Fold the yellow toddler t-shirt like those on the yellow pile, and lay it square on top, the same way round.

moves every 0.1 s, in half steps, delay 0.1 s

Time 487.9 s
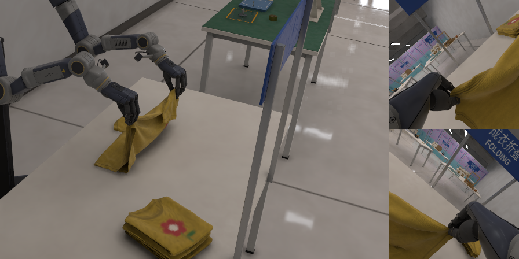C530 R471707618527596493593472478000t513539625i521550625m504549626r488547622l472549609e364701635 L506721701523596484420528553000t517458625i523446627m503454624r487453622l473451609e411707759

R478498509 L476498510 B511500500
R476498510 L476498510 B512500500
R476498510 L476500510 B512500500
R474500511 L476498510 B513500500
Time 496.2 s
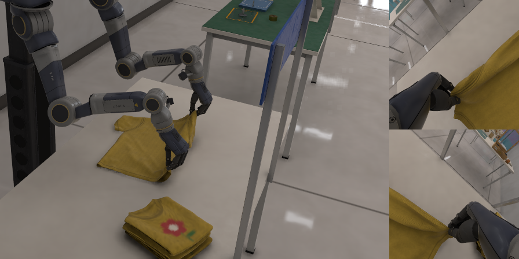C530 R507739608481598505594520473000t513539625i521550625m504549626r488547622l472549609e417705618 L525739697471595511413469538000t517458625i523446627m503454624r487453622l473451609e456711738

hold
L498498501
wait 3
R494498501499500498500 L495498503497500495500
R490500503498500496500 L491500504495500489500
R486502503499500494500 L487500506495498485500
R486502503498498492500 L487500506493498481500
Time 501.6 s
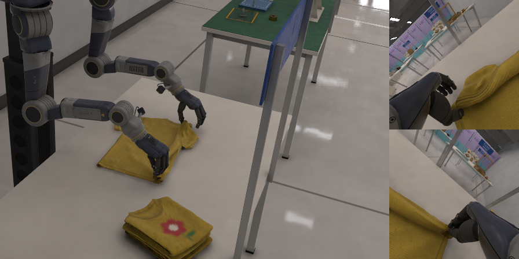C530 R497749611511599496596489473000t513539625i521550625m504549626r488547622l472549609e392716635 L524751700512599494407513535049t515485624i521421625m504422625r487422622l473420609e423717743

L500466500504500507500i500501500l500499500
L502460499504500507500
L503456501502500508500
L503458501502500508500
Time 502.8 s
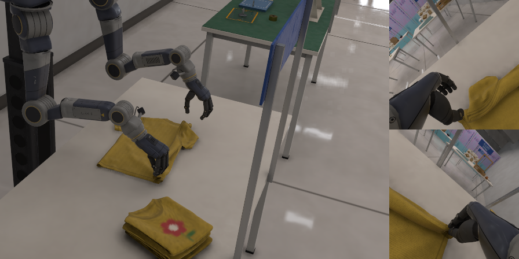C530 R497749611511599496596489473000t513539625i521550625m504549626r488547622l472549609e392716635 L528737693489599503407489535049t515485624i521422625m504422625r487421622l473419609e449714739

L516496461503500512500
L519498457503500512500
L520498450503500512500
L517498454505500511500
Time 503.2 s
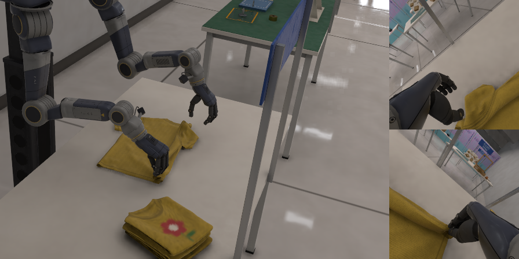C530 R497749611511599496596489473000t513539625i521550625m504549626r488547622l472549609e392716635 L532736684480598506409479535049t515485624i521422625m504422625r487421622l473419609e461709735

L510498471
hold
L498498501498500501500
hold
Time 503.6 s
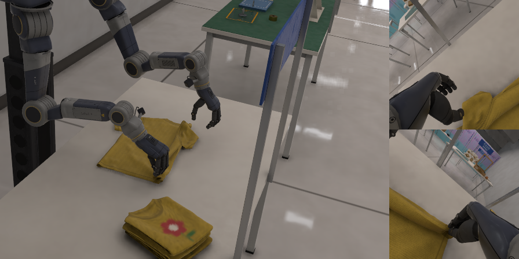C530 R497749611511599496596488473000t513539625i521550625m504549626r488547622l472549609e392716636 L533736680476597508409475535049t515485624i521422625m504422625r487421622l473419609e465706732

hold
L494504501499500498500t500496500i500504500m500504500r500504500l500504500
L491510500500498496500t500495500i500502500m500501500r500505500l500505500
L489514501499498494500t501485498i500507499m500504499
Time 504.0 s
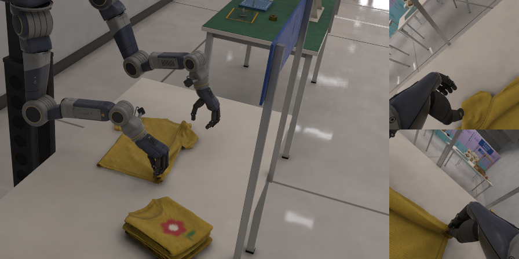C530 R497749611511599496596489473000t513539625i521550625m504549626r488547622l472549609e392716635 L532737680478597507409476534044t515483624i521424625m504424625r487424622l472422609e463707733

L487518500496498493500t500498500i500501500m500501500
L487522500496498493500t500489498i500507499m500505499
L486524498498498492500t499505501i500500501m500502501
L486528498498498492500
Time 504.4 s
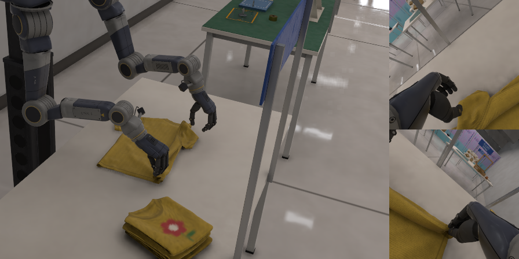C530 R497749611511599496596489473000t513539625i521550625m504549626r488547622l472549609e392716635 L530742679483598505407482533030t515474623i521429625m504427625r488426622l472424609e458710734

L486530498497498490500
L488530499496498491500
L490530498496498493500
L491530500
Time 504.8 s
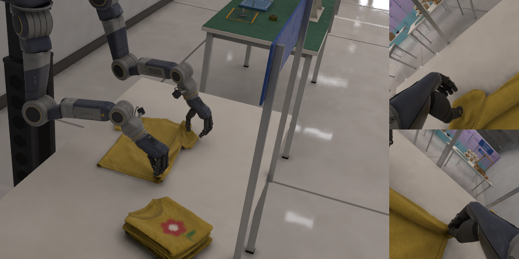C530 R497749611511599496596489473000t513539625i521550625m504549626r488547622l472549609e392716635 L528749679489599502406489532038t515480624i521427626m504427626r488426622l472424609e451713736

L491528500498498496500
L493524499497498495500
L496520500500498496500
L496518500
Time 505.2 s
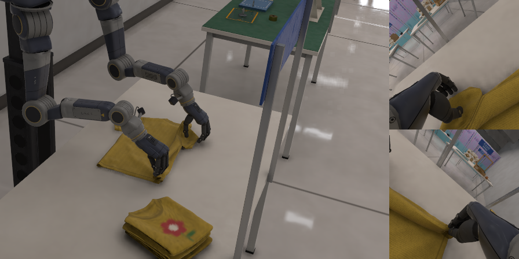C530 R497749611511599496596489473000t513539625i521550625m504549626r488547622l472549609e392716635 L527755679492600501405492531038t515480624i521427626m504427626r488426622l472424609e448714737

L498514501499500498500
L498508501
Lm500499500
Li500498500m500498500
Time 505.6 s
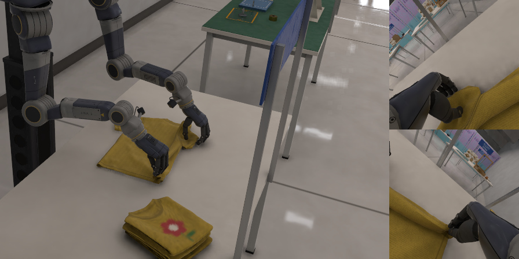C530 R497749611511599496596489473000t513539625i521550625m504549626r488547622l472549609e392716635 L527756678493600501405493531037t515480624i521428625m504428625r488426622l472424609e447714738

hold
Lt501500500
Li500497500m500498500
hold
Li500497500
hold
Li500497501
Lt501499500m500499501
Li500496501
Lt500497500i500499501m500501501r500503500l500503500
Lt500495500i500504500m500504500r500505500l500505500
L498504501m500505500
L498506501t500494499m500502499r500505500l500505500
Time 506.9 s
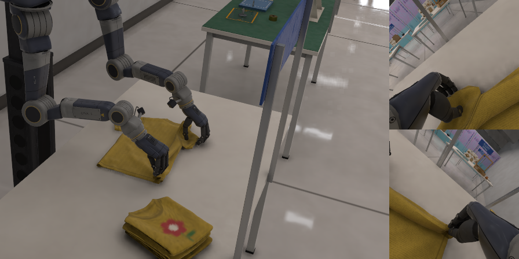C530 R497749611511599496596489473000t513539625i521550625m504549626r488547622l472549609e392716635 L527756678493600501405493531033t515476624i521429626m504428625r488429622l472427609e447714737

L498506501t501483496i500510498m500504499r500505500l500505500
Lt502475492i500514496m500506498
L496504502t502482494i500512497r500503500l500503500
Lt500494498i500505499m500504500r500503500l500504500
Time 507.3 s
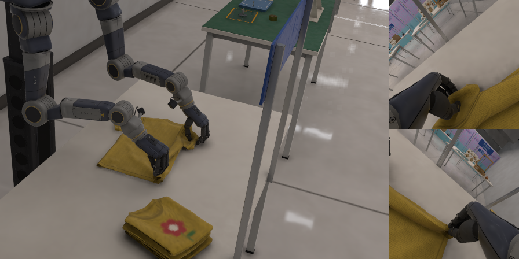C530 R497749611511599496596489473000t513539625i521550625m504549626r488547622l472549609e392716635 L527757678493600501405493531005t516458620i521440623m504435623r488435622l472433609e447714737

Lt499504502i500500501m500501501r500504500
Lt499507503i500499501m500500501l500503500
Lt499507503i500498501r500503500l500502500
Lt500506502i500498501m500499501r500502500l500502500
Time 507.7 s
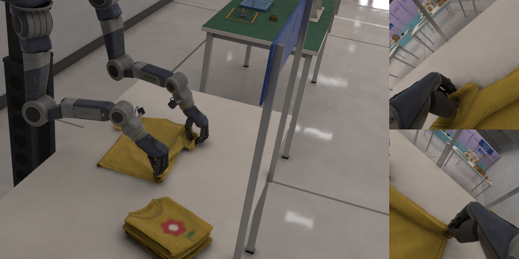C530 R497749611511599496596489473000t513539625i521550625m504549626r488547622l472549609e392716635 L527757678493600501405493531008t516461621i521440624m504436624r488439622l472437609e447714737

Lt500505502
Li500498501r500501500
Lt500503501l500501500
Lr500501500
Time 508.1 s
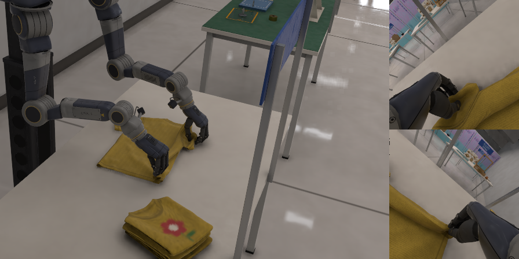C530 R497749611511599496596489473000t513539625i521550625m504549626r488547622l472549609e392716635 L527757678493600501405493531014t515467624i521440624m504436624r488441622l472439609e447714737

hold
Lt500502500i500498501
Lt500494498i500502500m500502500
Lt501483494i500507498m500504499
Lt503473490i499512496m500507498
Lt503477490i499512495m500506498r500501500l500501500
R498498501 Li499511496m500506499r500502500l500502500
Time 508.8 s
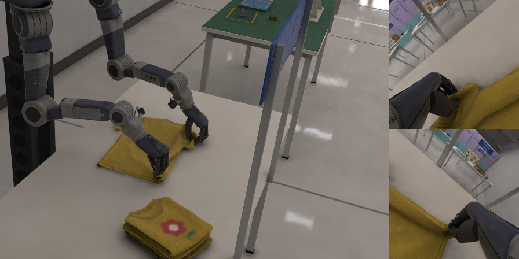C530 R497749611511599496596489473000t513539625i521550625m504549626r488547622l472549609e392716635 L527757678492600501405492531001t516457621i521443624m504440623r488441622l472439609e447714737

Lt503481491i500512495l500503500
Li500513495m500506498r500502500
Lt503480491i499514495r500502500l501502500
Lm501506498r500502500
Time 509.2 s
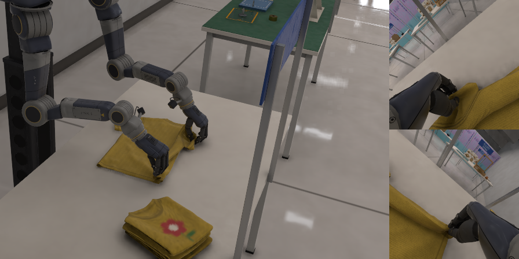C530 R497749611511599496596489473000t513539625i521550625m504549626r488547622l472549609e392716635 L527757678492600501405493531000t516457621i521442624m504442624r488444622l472442609e447714737

Ll500501500
Lt503479490i500515495m501506498r500502500l500501500
L499502503l500501500
Li500516494m500507497l500501500
R502498499501500502500 L498498501r500501500l500502500
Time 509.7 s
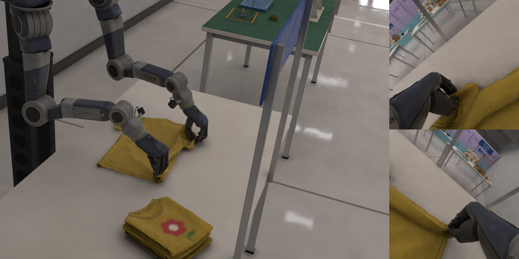C530 R497749611511599496596489473000t513539625i521550625m504549626r488547622l472549609e392716635 L527757678493600501405493531000t516457622i522442625m505442624r488446622l472443609e447714737

R504496500500500504500 L500492500501500502500t502478489
R508496498500500504500 L506484499501500502500r500501500
R512496497501500506500 L510476497502500504500
R513494496502500508500 L510474497501500506500
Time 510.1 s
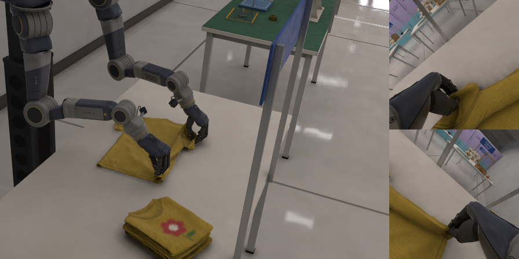C530 R499748610508600497596492473000t513539625i521550625m504549626r488547622l472549609e395715632 L528755678491600502405491531000t517457622i522442625m504443624r488447622l472445609e450713736

R516494497504500507500 L513474496501500506500
R518496496502500508500 L518476496503500505500
R518496496502500508500e533486468 L520476495503500505500
R519498497503500510500 L522478494502500508500
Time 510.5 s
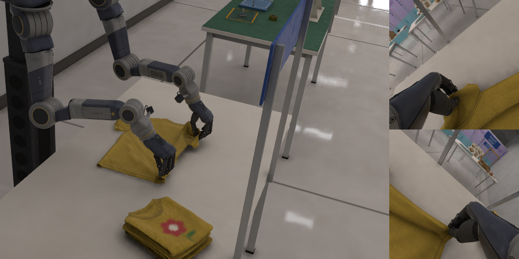C530 R502747609501600499596498473000t513539625i521550625m504549626r488547622l472549609e402713626 L532749677487599503406486530000t517457622i522442625m504443624r488447622l472445609e457711734

R520500495503500510500 L524480495503500510500
R521500497503500510500 L527482496503500510500
R518498496503500510500 L527484496503500510500
R516498497502500508500 L526486494502500508500
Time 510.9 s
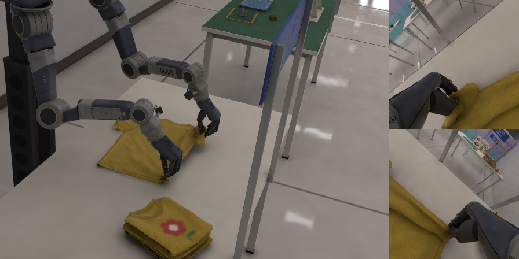C530 R507748608493600501596507473000t513539625i521550625m504549626r488547622l472549609e409709621 L537746676479598505407479530000t517457622i522442625m504443624r488447622l472445609e466706730

R514500497501500506500 L523490493501500506500
R510500497503500505500 L520492495503500505500
R508498498503500505500 L516494497502500504500
R504498500 L510496497499500503500
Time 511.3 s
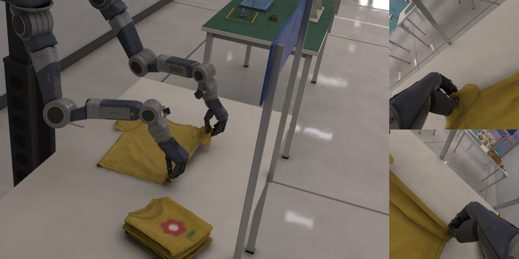C530 R510748607488599503596512474000t513539625i521550625m504549626r488547622l472549609e414707619 L542744674474596507408473530000t517457622i522442625m504443624r488447622l472445609e472701727

R502498499
hold
hold
hold
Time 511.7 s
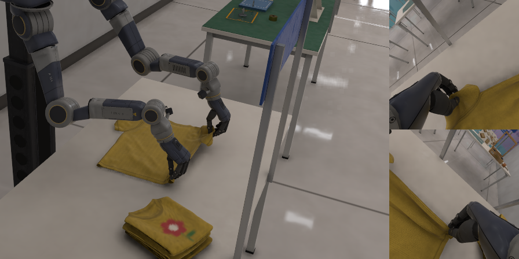C530 R511748607487599503596513474000t513539625i521550625m504549626r488547622l472549609e415706619 L543743674473596507409472530000t517457622i522442625m504443624r488447622l472445609e472700727

R495496503499500498500 L495494503501500497500
R493494504497500495500 L487488506499500494500
R490492503498500492500 L481484507497502490500
R488490503498500492500 L477484507497502490500
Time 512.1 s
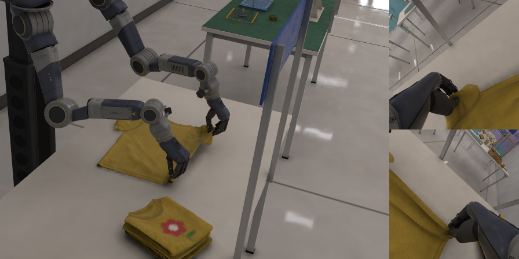C530 R510747607490599502596510473000t513539625i521550625m504549626r488547622l472549609e412708620 L542742675476597506408476530000t517457622i522442625m504443624r488447622l472445609e470703728

R487490504497500490500 L475482508497502488500
R487492504497500488500 L473482509496502487500m500507497
R485494505497500488500 L471484510496502487500t502478489
R483494506497500488500 L470486510496502487500
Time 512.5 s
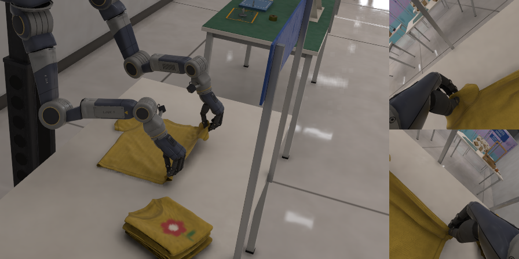C530 R508746608498600500596502473000t513539625i521550625m504549626r488547622l472549609e407711623 L537738676486599504406486532000t517457622i522442625m504443624r488447622l472445609e462708732

R482494504497500486500 L467488510495504485500r500501500
R482494504497500484500 L465492510493502481500i498517493
R480496505496500482500 L461494512493502481500
R479498508496500482500 L460494513495502480500
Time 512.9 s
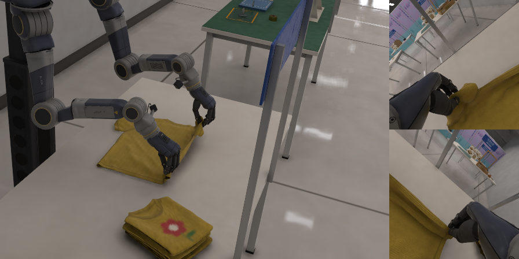C530 R504744609509600497596490473000t513539625i521550625m504549626r488547622l472549609e398714629 L530736678499600499406500534000t517456622i523442625m504443624r488448622l472445609e449714737

R478498509496500482500 L458496514494502478500
R478498506494500483500 L458500514492502479500
R478500506494500483500 L457504512492502479500
R477504507496500482500 L459510511492502479500
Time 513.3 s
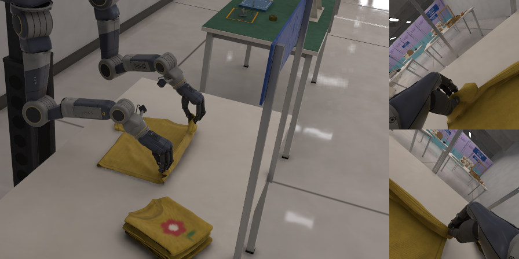C530 R501744610522597493594477474000t513539625i521550625m504549626r488547622l472549609e389717638 L522736681515599493408517535000t517456622i524442625m504444624r488448622l472445609e432717742

R477506507495500480500 L460516513492502479500
R478508506496500482500 L461520512493500481500l500501500
R481510507497498484500 L465520510493500481500
R484510503497500484500 L469520509493502481500t501478489
